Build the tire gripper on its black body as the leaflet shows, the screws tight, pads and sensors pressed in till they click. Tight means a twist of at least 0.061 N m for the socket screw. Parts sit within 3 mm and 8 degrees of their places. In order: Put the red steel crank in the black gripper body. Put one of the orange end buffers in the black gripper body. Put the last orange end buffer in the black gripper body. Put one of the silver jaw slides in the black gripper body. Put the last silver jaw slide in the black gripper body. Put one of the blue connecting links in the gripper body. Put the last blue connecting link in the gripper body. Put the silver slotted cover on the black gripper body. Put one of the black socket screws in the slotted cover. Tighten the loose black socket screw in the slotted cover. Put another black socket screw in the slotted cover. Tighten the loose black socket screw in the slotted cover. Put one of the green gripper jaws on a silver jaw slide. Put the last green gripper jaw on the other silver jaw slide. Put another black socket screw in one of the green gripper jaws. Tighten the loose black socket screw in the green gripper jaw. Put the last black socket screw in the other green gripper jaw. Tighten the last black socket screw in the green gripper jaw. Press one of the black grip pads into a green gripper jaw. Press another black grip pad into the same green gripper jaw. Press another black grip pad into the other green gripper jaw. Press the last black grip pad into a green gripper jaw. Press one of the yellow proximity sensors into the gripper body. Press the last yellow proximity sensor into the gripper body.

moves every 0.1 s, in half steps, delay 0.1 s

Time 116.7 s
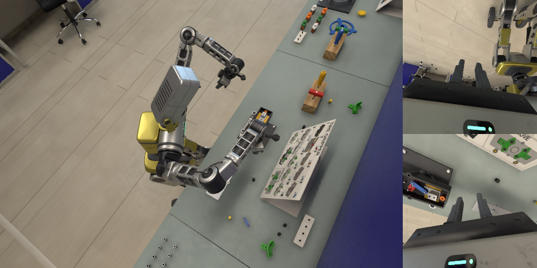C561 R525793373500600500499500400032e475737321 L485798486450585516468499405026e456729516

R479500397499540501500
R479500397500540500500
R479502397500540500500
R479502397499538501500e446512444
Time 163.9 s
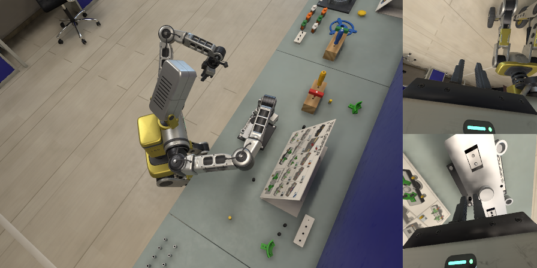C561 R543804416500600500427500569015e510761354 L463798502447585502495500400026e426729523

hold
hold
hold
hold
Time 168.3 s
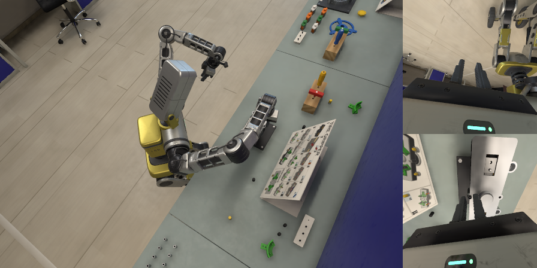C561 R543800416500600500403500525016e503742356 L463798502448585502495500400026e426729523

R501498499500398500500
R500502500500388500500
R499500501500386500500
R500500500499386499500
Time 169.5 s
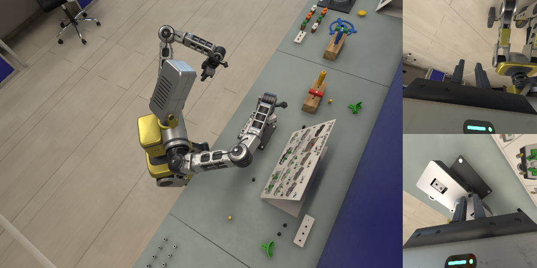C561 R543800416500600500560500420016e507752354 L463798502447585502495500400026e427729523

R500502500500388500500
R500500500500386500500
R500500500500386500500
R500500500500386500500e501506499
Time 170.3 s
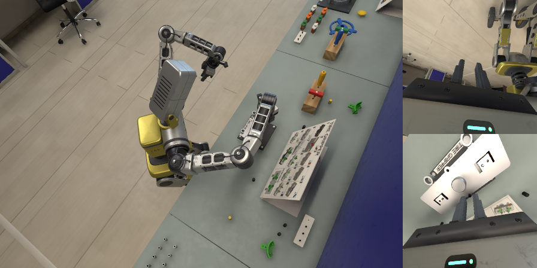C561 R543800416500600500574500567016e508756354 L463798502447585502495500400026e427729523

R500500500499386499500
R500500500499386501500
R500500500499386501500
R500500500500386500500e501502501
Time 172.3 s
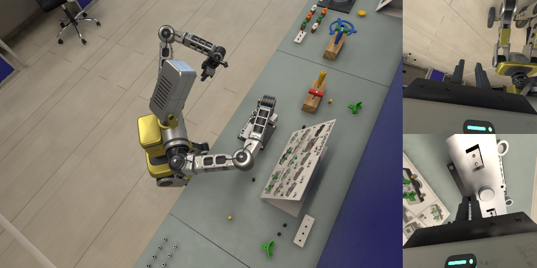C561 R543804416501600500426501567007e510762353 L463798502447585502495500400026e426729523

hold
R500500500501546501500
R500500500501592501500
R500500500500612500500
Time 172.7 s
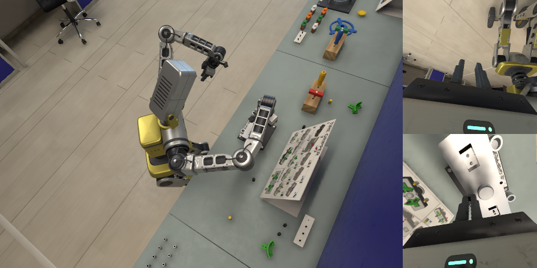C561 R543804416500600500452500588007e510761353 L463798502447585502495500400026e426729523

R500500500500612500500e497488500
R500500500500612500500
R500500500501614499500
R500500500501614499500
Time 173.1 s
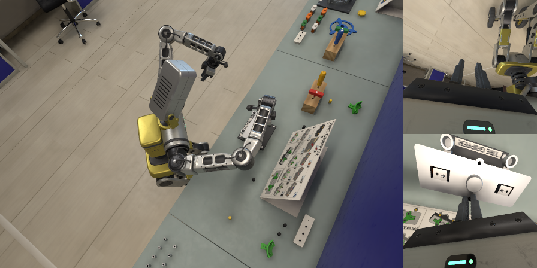C561 R543804416500600499533500595007e509759353 L463798502447585502495500400026e426729523

R500500500501614499500
R500500500500614500500
R500500500500612500500
R500500500501612499500e497486500
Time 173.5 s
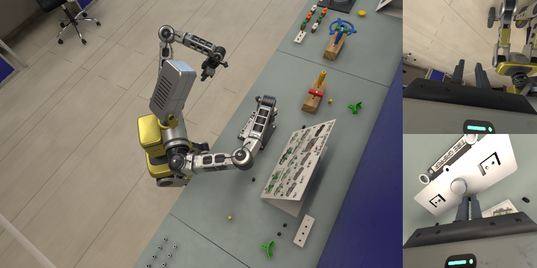C561 R543804416500600499592500539007e509758354 L463798502447585502495500400026e426729523

R500500500501614499500
R500500500500614500500
R500500500500612500500
R500500500501612499500
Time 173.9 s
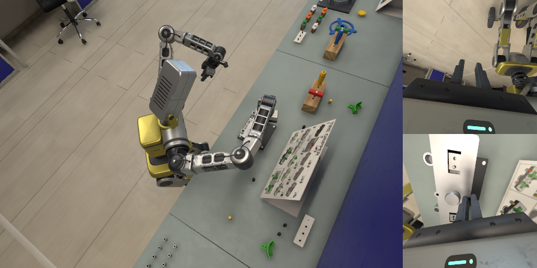C561 R543804416500600499591500458007e508756354 L463798502447585502495500400026e427729523

R500500500501614499500
R500500500500614500500e494482503
R500500500500612500500
R500500500500612500500
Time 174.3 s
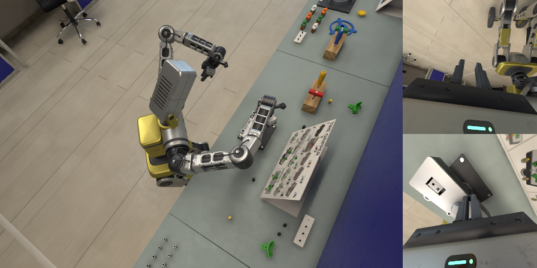C561 R543804416500600500530500405007e507753354 L463798502447585502495500400026e427729523

R500500500500614500500
R500500500500614500500
R500500500500614500500
R500500500500612500500
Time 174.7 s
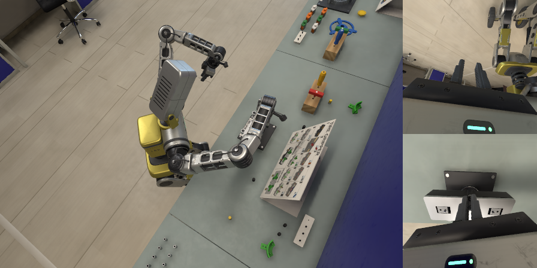C561 R543804416500600500449500414007e507751354 L463798502447585502495500400026e427729523

R500502500500612500500
R500502500500614500500
R500502500500614500500
R500502500500612500500e491478508
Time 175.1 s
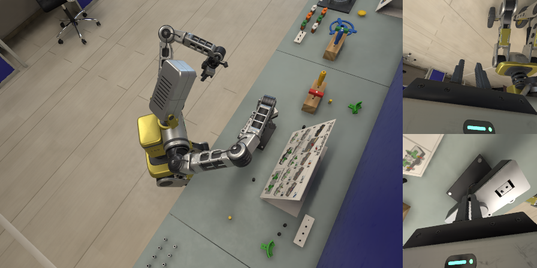C561 R543804416500600500402500480007e505748354 L463798502448585502495500400026e427729523

R500502500500604500500
R500502500500568500500
hold
hold
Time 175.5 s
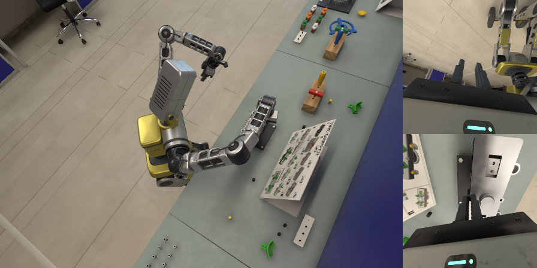C561 R543804416501600500405501530007e504745355 L463798502447585502495500400026e427729523

hold
R500502500500500500515
R500502500500500500509
hold
hold
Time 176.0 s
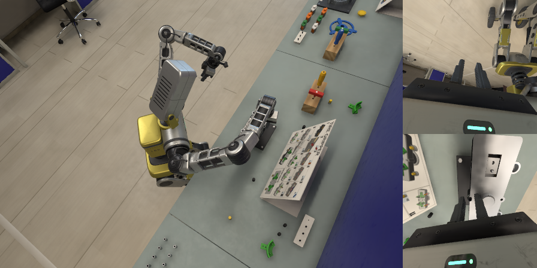C561 R543805416501600500405501531016e504745355 L463798502447585502495500400026e426729523

R500488500
R500474500
R500470500500474500500
R500484500499430501500
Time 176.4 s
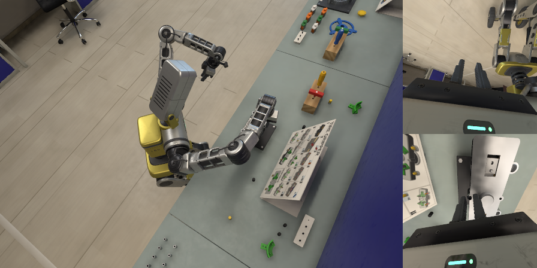C561 R543801416501600500404501529016e504744356 L463798502447585502495500400026e426729523

R500498500499398501500
R501502501500388500500
R500500500500386500500
R500500500500386500500
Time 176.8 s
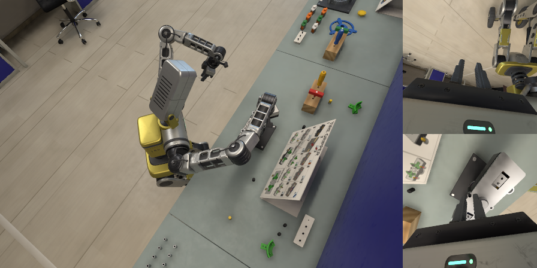C561 R543800416500600500410500457016e505747355 L463798502447585502495500400026e426729523

R501500499500388500500
R500500500500388500500
R500500500500386500500
R500500500499386499500
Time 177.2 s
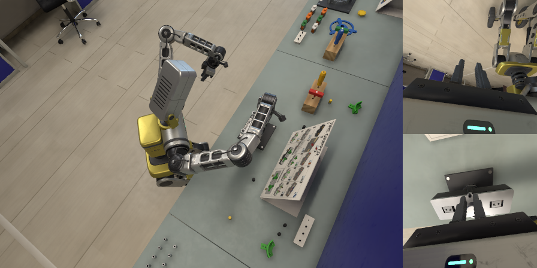C561 R543800416500600500471500404016e507751354 L463798502448585502495500400026e426729523

R500500500500386500500
R500500500500386500500e503506500
R500500500500388500500
R500500500500388500500
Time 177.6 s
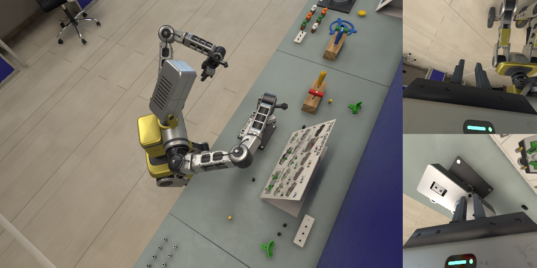C561 R543800416500600500552500415016e507753354 L463798502447585502495500400026e426729523

R500502500500386500500
R500502500500386500500
R500500500499386499500
R500500500499386499500
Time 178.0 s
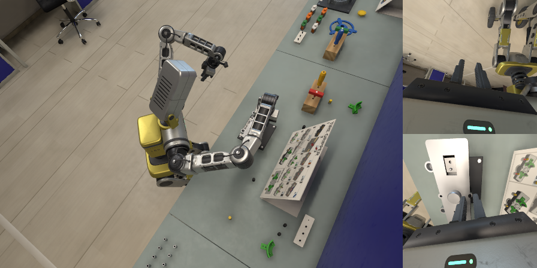C561 R543800416500600500598500481016e508755354 L463798502447585502495500400026e426729523

R500500500499386501500
R500500500499388501500
R500500500500388500500
R500500500500386500500e500502497
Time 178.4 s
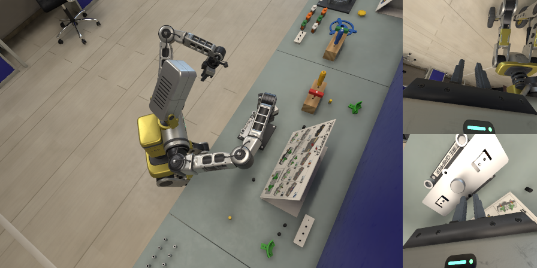C561 R543800416501600500580500560016e509758354 L463798502447585502495500400026e426729523

R500500500500386500500
R500500500500386500500
R500500500499386501500
R500500500499386501500
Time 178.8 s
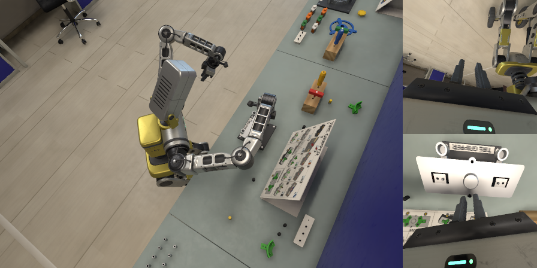C561 R543800416500600500508500600016e509759354 L463798502447585502495500400026e427729523

R500500500500388500500
R500500500500388500500
R500500500499412499500
R500500500500456500500
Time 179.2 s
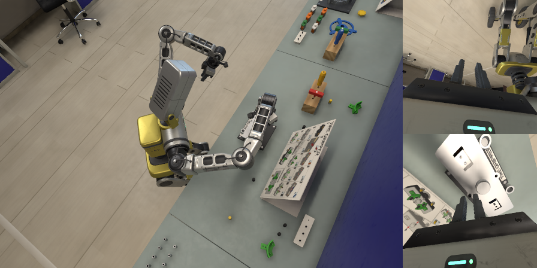C561 R543800416500600500433500574016e510760354 L463798502447585502495500400026e427729523

R500508500500488500500
R500522500
R500526500
R500516500
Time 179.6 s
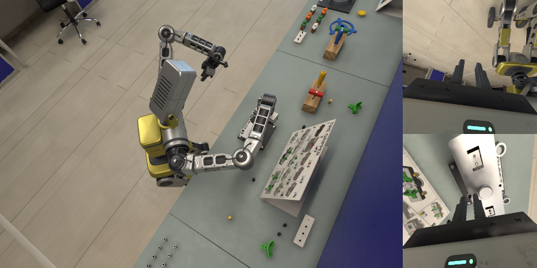C561 R543803416500600500425500566016e510762354 L463798502447585502495500400026e427729523

R500506500
hold
hold
R500500500500500500484
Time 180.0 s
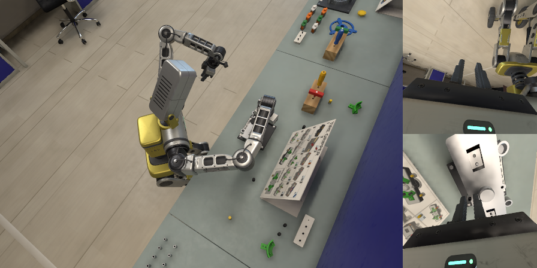C561 R543804416501600500425500566016e510763353 L463798502447585502495500400026e427729523

hold
hold
hold
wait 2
R500500500500546500500
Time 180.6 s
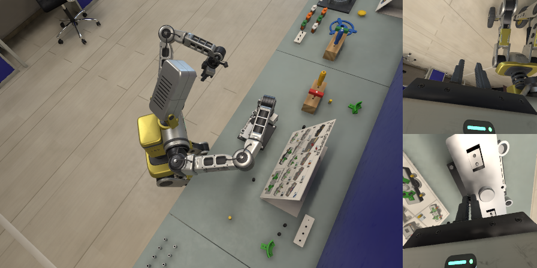C561 R543804416501600500425501566007e510763353 L463798502447585502495500400026e427729523

R500500500500592500500
R500500500500612500500e497488500
R500502500500612500500
R500502500501612499500
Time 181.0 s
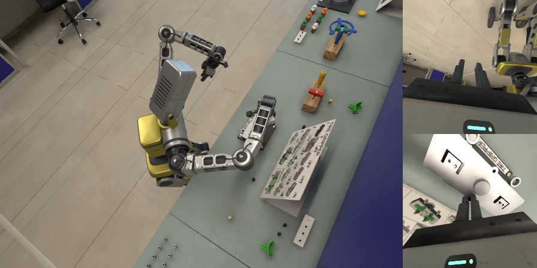C561 R543804416500600500490501599007e510761354 L463798502447585502495500400026e427729523

R500502500501614499500
R500502500500614500500
R500502500501614501500
R500502500501612499500
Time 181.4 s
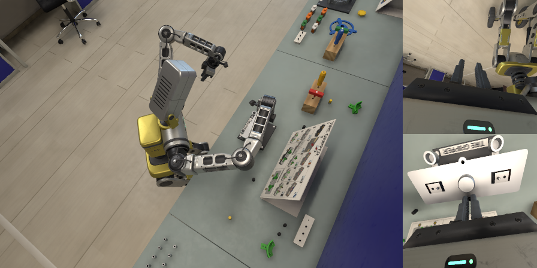C561 R543804416500600500567500574007e509760353 L463798502448585502495500400026e427729523

R500502500501612499500
R500502500500614500500e496486498
R500502500500614500500
R500502500500612500500
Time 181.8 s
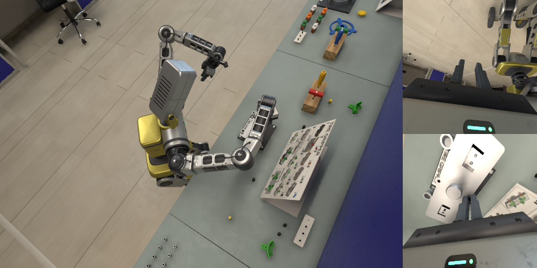C561 R543804416500600500600500500007e509758353 L463798502448585502495500400026e427729523

R500502500501612499500
R500502500501614499500
R500502500500614500500
R500502500500614500500
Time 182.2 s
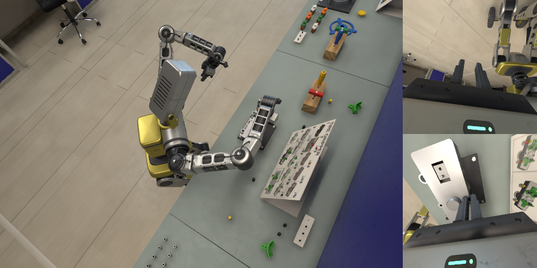C561 R543804416500600500559500419007e508756353 L463798502447585502495500400026e427729523

R500502500500612500500
R500502500500612500500e494484503
R500502500500614500500
R500502500500614500500
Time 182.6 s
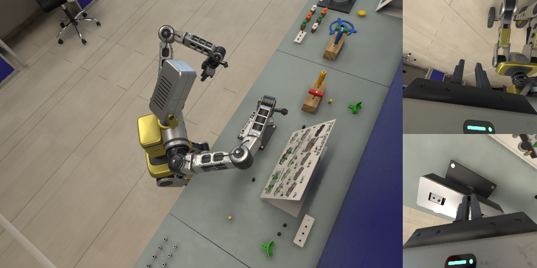C561 R543804416501600500490500401007e507753353 L462798502447585502495500400026e426729523

R500502500500612500500
R500502500500612500500
R500502500500614500500
R500502500500614500500
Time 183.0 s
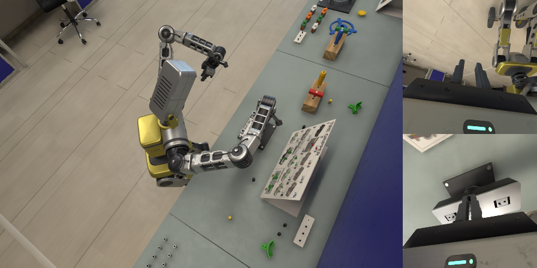C561 R543804416501600500420501441007e507751354 L463798502448585502495500400026e426729523

R500502500500614500500
R500502500500612500500
R500502500501606501500e494482505
R500502500501568501500
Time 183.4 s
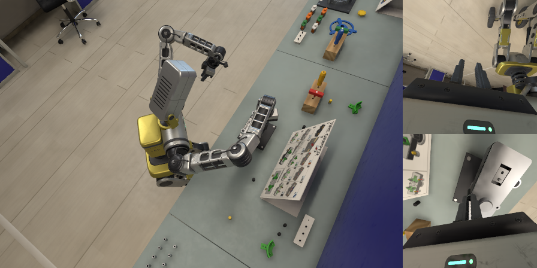C561 R543804416501600500402501518007e505748355 L463798502448585502495500400026e427729523

hold
hold
hold
R500502500500500500515
R500502500500500500509
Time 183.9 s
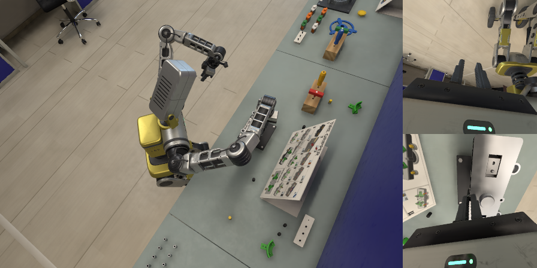C561 R543804416500600500404500529007e505747355 L463798502447585502495500400026e427729523

hold
hold
R500490500
R500474500
